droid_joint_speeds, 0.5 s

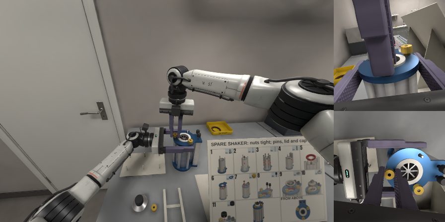R joints 105 10 -98 62 -75 92 -119, 555 -58 198, 0 0 -100, -19 -98 0, 20. L joints 48 6 -39 55 -60 66 -87, 552 -122 164, -4 -100 0, -100 4 0, 100. Torso joints 400. Base. Camera 160 -4 536, 88 -4 -48, -4 -100 0

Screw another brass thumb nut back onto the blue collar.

[0.06, -0.02, -0.13, -0.01, 0.11, -0.06, 1.96, 0.92, 0.00, 0.00, 0.00, 0.00, 0.00, 0.00, 0.00, 0.29, 0.000, 0.000, 0.000, 0.000]
